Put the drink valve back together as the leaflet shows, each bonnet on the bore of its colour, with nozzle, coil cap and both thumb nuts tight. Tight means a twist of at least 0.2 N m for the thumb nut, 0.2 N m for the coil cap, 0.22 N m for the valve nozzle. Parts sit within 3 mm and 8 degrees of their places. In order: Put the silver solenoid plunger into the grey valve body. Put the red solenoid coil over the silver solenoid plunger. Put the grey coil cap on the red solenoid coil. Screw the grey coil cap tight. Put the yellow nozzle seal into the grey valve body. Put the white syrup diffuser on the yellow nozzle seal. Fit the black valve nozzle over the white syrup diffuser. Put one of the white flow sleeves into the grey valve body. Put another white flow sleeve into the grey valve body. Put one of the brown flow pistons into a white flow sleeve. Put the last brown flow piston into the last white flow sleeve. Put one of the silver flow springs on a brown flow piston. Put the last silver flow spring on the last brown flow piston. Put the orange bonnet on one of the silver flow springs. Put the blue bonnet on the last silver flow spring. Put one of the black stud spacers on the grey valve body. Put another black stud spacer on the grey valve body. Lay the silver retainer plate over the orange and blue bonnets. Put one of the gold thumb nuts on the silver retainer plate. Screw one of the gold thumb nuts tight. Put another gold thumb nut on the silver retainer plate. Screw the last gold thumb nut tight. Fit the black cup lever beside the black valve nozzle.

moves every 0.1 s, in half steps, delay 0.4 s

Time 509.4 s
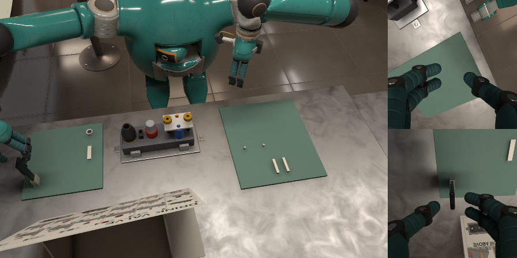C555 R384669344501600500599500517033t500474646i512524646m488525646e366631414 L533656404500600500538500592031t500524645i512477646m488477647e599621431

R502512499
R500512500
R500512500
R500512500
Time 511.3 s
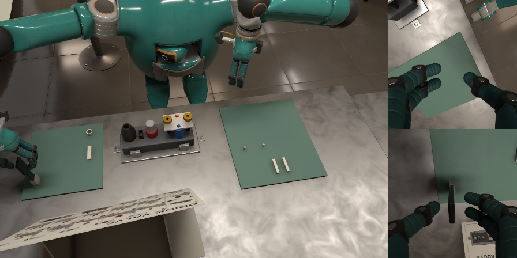C555 R385677344500600500599500516033t500475646i512524646m488525646e365634415 L533656404500600500538500593031t500524645i512477646m488477647e599621431

Rt500505500i500496500m500495500
Rt500505500i500496500m500495500
Rt500505500i500496500m500495500
Rt500505500i500496500m500495500
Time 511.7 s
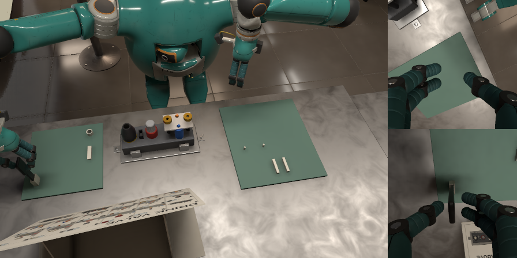C555 R385677344500600500599500516020t500482646i512519646m488518646e365634415 L533656404500600500538500593031t500524645i512477646m488477647e599621431

Rt500505500i500496500m500495500
Rt500503500i500496500m500495500
Rt500500499i500496501m500500499
Rt500500499i500498500m500500499
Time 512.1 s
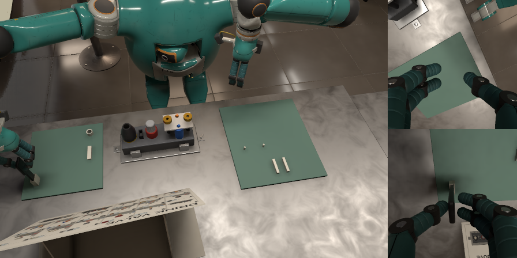C555 R385677344500600500599500516009t500488646i512515646m488513647e365634415 L533656404500600500538500593031t500524645i512477646m488477647e599621431

Rt500507497i500497498m500495498
Rt500513495i500495497m500491497
Rt500516493i500492496m500488496
Rt500514494i500491496
